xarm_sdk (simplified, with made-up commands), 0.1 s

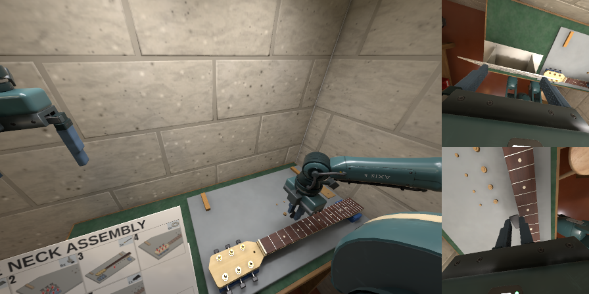R 303 -382 115, 1 1 -100, -100 2 -1, 17. L 414 184 413, 0 0 -100, 0 -100 0, 110. Base. Head -22 32. Camera 112 -33 576, 79 -32 -53, -37 -93 0
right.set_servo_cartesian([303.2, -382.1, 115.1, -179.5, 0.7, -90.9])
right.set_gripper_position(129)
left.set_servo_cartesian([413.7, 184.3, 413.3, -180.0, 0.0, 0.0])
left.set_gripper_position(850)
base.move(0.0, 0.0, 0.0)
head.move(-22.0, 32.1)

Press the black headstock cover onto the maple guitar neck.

right.set_servo_cartesian([294.3, -326.8, 114.1, -179.5, 0.9, -90.9])
right.set_gripper_position(61)
left.set_servo_cartesian([413.8, 184.3, 413.0, -180.0, 0.0, 0.0])
base.move(0.0, 0.1, 0.0)
